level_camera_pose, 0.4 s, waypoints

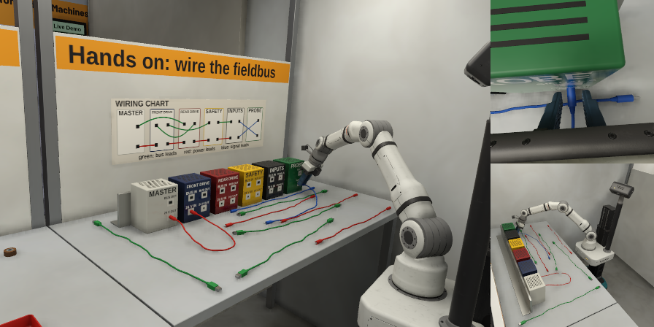R 302 461 1757, -33 89 32, 68 -1 73, 28. Base. Camera 510, 1 21 98, 100 -6 0
R576615689467589532568499573028 B500500500

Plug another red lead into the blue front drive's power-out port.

R577611687467589532569499573028
